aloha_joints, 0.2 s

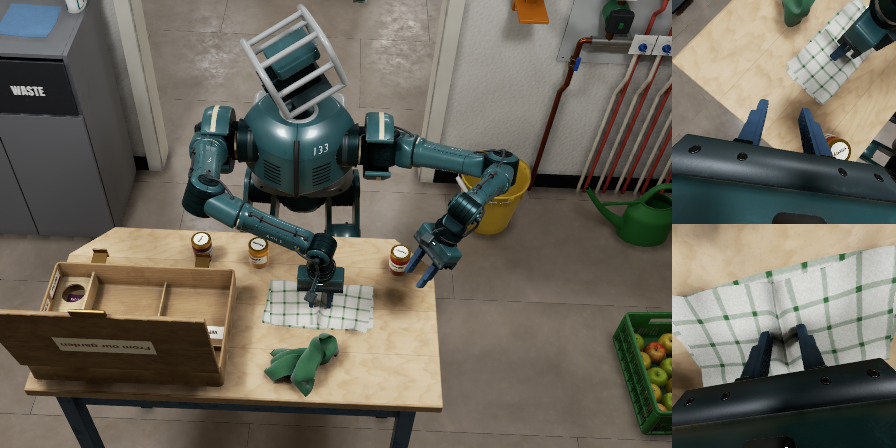R joints 109 -1 -108 79 113 -76 76, 439 76 14, 1 0 -100, -2 -100 0, 33. L joints 108 73 -84 102 115 -85 -26, 454 300 159, 25 -43 -87, -87 -50 0, 40. Torso joints 254. Base. Camera 1549 97 1586, -66 1 -75, -3 100 3
[1.886, 1.268, -1.467, 1.780, 1.999, -1.478, -0.459, 0.36, 1.906, -0.024, -1.888, 1.386, 1.966, -1.330, 1.329, 0.30, 0.254, 0.000, 0.000, 0.000]

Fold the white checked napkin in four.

[1.886, 1.267, -1.467, 1.779, 1.999, -1.478, -0.459, 0.36, 1.905, -0.024, -1.889, 1.387, 1.965, -1.328, 1.330, 0.33, 0.254, 0.000, 0.000, 0.000]
